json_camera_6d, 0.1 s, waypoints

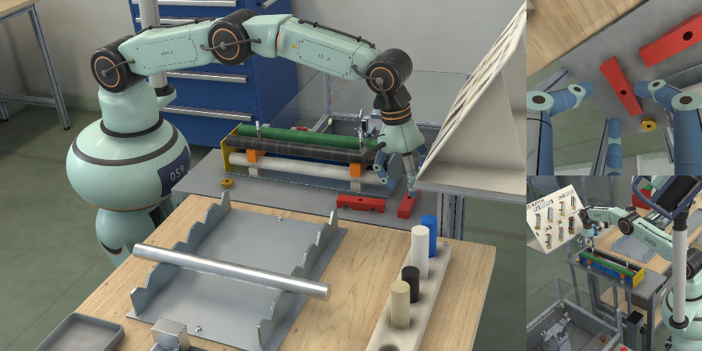R 305 17 1342, 24 87 44, -7 -43 90, 53, tips 0 -35 147, 30 17 147, -30 18 146. Base. Camera 1687, -11 -86 -50
{"arm": {"position": [0.305, 0.017, 1.342], "rotation": [-0.967, 0.250, 0.044, -0.071, -0.432, 0.899], "gripper": 0.053, "thumb": [0.000, -0.035, 0.147], "index": [0.030, 0.017, 0.147], "middle": [-0.030, 0.018, 0.146]}, "base": [0.000, 0.000, 0.000]}

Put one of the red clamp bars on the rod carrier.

{"arm": {"position": [0.309, 0.032, 1.350], "rotation": [-0.967, 0.250, 0.044, -0.070, -0.432, 0.899], "gripper": 0.054, "thumb": [0.000, -0.035, 0.147], "index": [0.030, 0.017, 0.146], "middle": [-0.030, 0.017, 0.146]}, "base": [0.000, 0.000, 0.000]}
